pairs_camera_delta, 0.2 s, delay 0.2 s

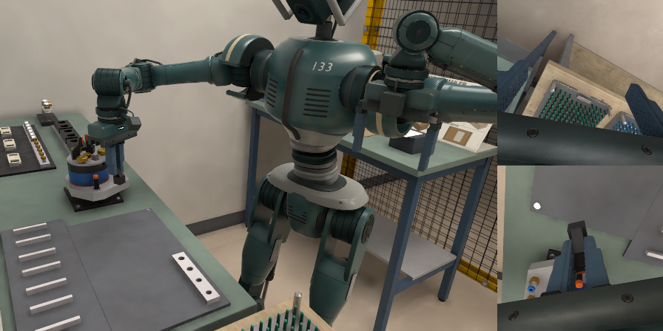R -322 7 974, -6 92 38, -45 31 -84, 11. L 249 -21 713, -7 92 38, 76 29 -58, 110. Base. Camera 536, 6 -92 -38

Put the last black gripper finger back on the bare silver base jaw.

R: position x=-58 y=-68 z=+50 rotation rx=+0.2 ry=+0.1 rz=+0.0 grip=-11 | L: position x=+0 y=+0 z=+0 | base forward=+0 left=+0 turn_left=+0.0
